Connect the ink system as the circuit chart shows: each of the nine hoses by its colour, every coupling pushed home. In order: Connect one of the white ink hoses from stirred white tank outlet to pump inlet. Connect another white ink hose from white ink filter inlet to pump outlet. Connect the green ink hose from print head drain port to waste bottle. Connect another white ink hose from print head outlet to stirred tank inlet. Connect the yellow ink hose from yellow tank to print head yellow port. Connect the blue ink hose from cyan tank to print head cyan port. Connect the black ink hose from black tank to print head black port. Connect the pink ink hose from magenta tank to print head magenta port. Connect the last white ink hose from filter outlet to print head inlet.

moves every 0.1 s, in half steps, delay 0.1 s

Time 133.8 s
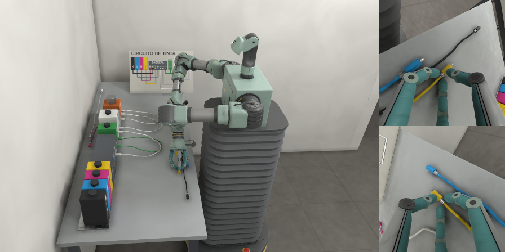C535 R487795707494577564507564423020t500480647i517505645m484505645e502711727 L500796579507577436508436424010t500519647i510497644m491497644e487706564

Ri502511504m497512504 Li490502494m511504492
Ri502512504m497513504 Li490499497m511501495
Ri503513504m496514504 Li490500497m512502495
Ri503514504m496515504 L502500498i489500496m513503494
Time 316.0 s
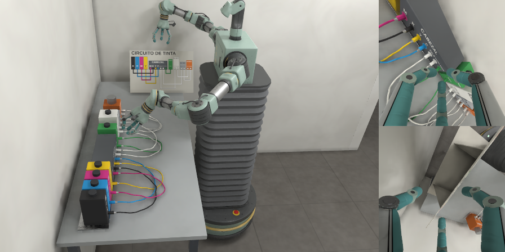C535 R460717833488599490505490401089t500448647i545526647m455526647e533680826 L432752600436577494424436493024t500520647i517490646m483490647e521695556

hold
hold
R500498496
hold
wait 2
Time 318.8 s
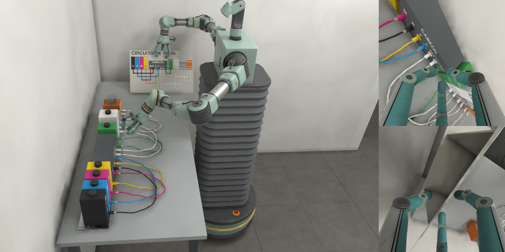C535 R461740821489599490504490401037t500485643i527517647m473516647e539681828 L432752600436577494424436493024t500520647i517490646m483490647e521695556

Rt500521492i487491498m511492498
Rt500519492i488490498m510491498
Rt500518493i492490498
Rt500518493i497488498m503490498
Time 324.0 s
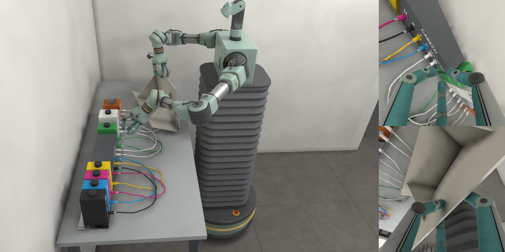C535 R469731714513599491592492539029t500501643i531514645m471514645e482694783 L432752600436577494424436493024t500520647i517490646m483490647e521695556

R463506485500502500500
R443510478500504500500
R436512473500506500500
R432516473
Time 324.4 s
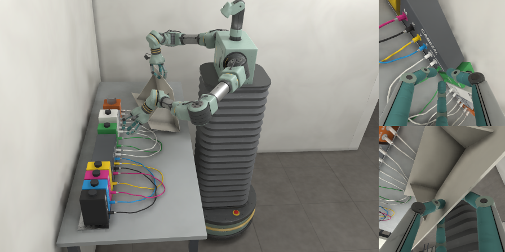C535 R461732710514599491592491537029t500500643i531515645m471514646e479695778 L432752600436577494424436493024t500520647i517490646m483490647e521695556

R432518473502506502500e480522440
R434522473
R436524473
R442524476500504504500
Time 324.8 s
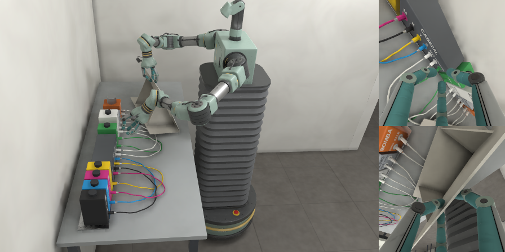C535 R449736705514599491593490535030t500499644i531515646m471515646e476698768 L432752600436577494424436493024t500520647i517490646m483490647e521695556

R451524478
R471522486502504502500i487499501m508497502
R487518491i487503502m509496502
Ri486505503m508494503
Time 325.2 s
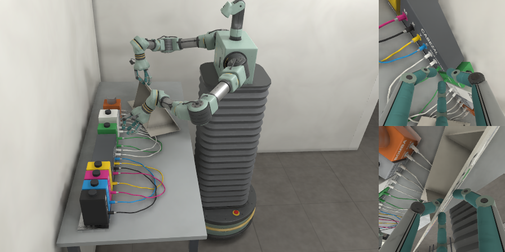C535 R442738703514599492594490534032t500503641i527520648m474524647e474699762 L432752600436577494424436493024t500520647i517490646m483490647e521695556

Rt500515489i488497501m504483501
Rt500514490i489486498m506477499
Rt500515489i493477494m510475494
R506506502
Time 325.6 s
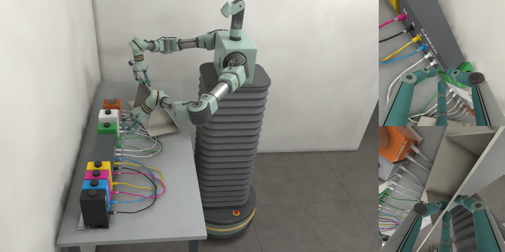C535 R442738702514599492594489534029t500504642i520522649m476524650e474700762 L432752600436577494424436493024t500520647i517490646m483490647e521695556

Ri508490497m497487497
Rt500517487i512491497m495487497
Rt500508494i504498499m499497499
Rt500499501i498499502m500499502
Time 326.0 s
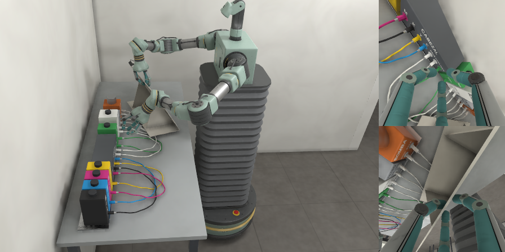C535 R442739702514599492594489533031t500504642i525522646m477524647e474700762 L432752600436577494424436493024t500520647i517490646m483490647e521695556

Rt500496501i497499502m499499502
Rt500495501i499500501m497499501
R500486500t500495500i501501500m496500500
R492462497t500486501i506501499m492500499
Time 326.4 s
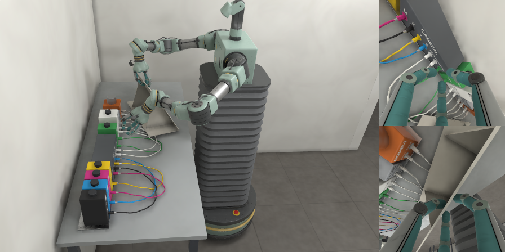C535 R442739702513599492594490533029t500499643i524522648m475525648e475700762 L432752600436577494424436493024t500520647i517490646m483490647e521695556

R484438493t500475503i512501499m486503498
R481422491t500470504i518504499m478504497
R481414489t500472502i522507499m474507497
R481412489t500470501i520509499m479507499e484420475
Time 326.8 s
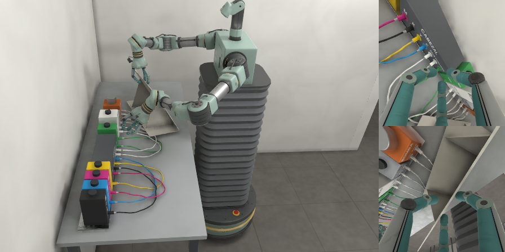C535 R438728701513599492594491533071t500469647i540525647m455528646e472690759 L432752600436577494424436493024t500520647i517490646m483490647e521695556

R484430493i512505499m490504500e489438479
Rt500486500i504501499m500500501e495462488
Ri498498500m505497501
Ri495497500m506496501
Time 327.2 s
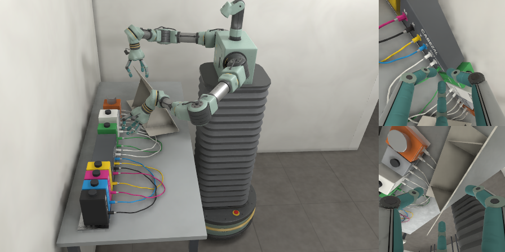C535 R436719699513599492594491533099t500448647i550529647m446531647e471682758 L432752599436577494424436493024t500520647i517490646m483490647e521695556

R502496502i495497500m506496500
Rm506496500
hold
hold
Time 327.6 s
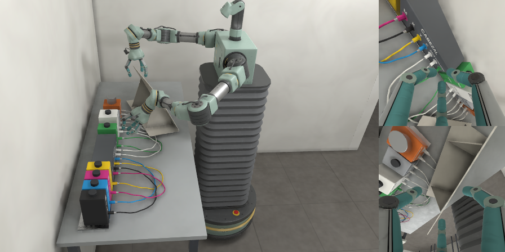C535 R436719699513599492594491533090t500448647i546527647m453527647e471681758 L432752600436577494424436493024t500520647i517490646m483490647e521695556

R518492503t500492500i506503500m495503500 L527482490t500505500i504498500m496498500
R534486506t500489500i509505500m491505500 L552466478t500514500i512493500m489494500
R550478508 L581448462t500522500i519489500m482490500
R560472508 L596440455t500526500i523487500m477487500
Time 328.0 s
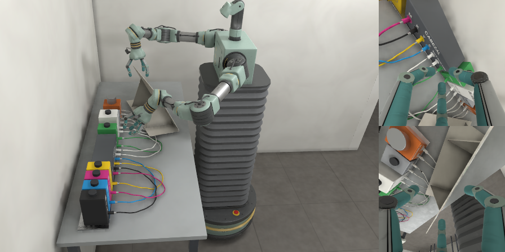C535 R440718700513599492594491533107t500438647i553531647m447530647e471680761 L438748596436577494424436493045t500532647i526485647m474485647e528692552

R566470509 L604438451t500527500i525486500m475485500
R564472509 L602438451t500524500i522487500m477487500
R556476508 L589444458
R544480507 L573454467
